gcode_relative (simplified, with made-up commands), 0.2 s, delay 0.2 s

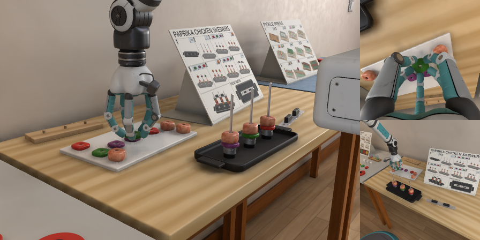R 620 53 61, 1 0 -100, 96 28 1, 33, tips 0 -23 147, 24 -8 146, 15 21 146, -14 20 146, -21 -7 146. Base. Camera 17 628 334, 61 -74 -29, -77 -63 0

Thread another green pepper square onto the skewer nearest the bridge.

G91 G1 X0.4 Y0.6 Z0.0 A0.0 B0.0 C0.0 S18.3
